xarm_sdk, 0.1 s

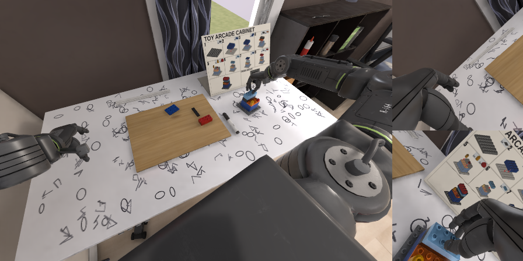R 448 -590 813, -1 0 -100, 100 -5 -1, 16, tips 15 27 105, 22 58 108, 5 52 107, -8 33 55, -18 33 50. L 479 121 904, 17 -3 -99, -97 17 -17, 81, tips 12 8 104, 20 -86 105, 5 -87 105, -9 -34 55, -18 -33 50. Base. Head -33 55. Camera 114 -42 1284, 48 -32 -82, -55 -84 0
right.set_servo_cartesian([448.0, -590.4, 812.5, -179.6, 0.2, 87.1])
right.set_gripper_position(165)
right.move_thumb(14.7, 26.8, 105.4)
right.move_index(21.9, 58.0, 108.0)
right.move_middle(5.3, 52.1, 107.2)
right.move_ring(-8.2, 33.4, 55.3)
right.move_little(-18.1, 32.8, 49.8)
left.set_servo_cartesian([478.7, 120.8, 903.9, -170.2, -0.1, -99.8])
left.set_gripper_position(850)
left.move_thumb(12.5, 7.7, 104.1)
left.move_index(20.2, -86.2, 105.3)
left.move_middle(5.1, -86.6, 105.5)
left.move_ring(-8.6, -33.8, 55.3)
left.move_little(-18.2, -33.2, 50.0)
base.move(0.0, 0.0, 0.0)
head.move(-33.1, 54.6)

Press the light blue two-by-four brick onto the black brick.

right.set_servo_cartesian([447.4, -589.7, 816.5, -179.7, 0.2, 87.1])
right.set_gripper_position(70)
right.move_thumb(12.7, 30.8, 104.4)
right.move_index(19.9, 49.0, 106.0)
right.move_middle(5.3, 49.2, 106.2)
right.move_ring(-8.5, 33.5, 56.0)
right.move_little(-17.9, 32.3, 49.8)
left.set_servo_cartesian([477.8, 121.2, 904.3, -170.1, -0.1, -99.8])
left.move_thumb(12.5, 7.9, 104.5)
left.move_index(20.1, -85.4, 105.5)
left.move_middle(5.1, -87.0, 105.4)
left.move_ring(-8.6, -34.0, 55.1)
left.move_little(-18.1, -33.2, 50.1)
base.move(-0.2, -0.1, 0.0)
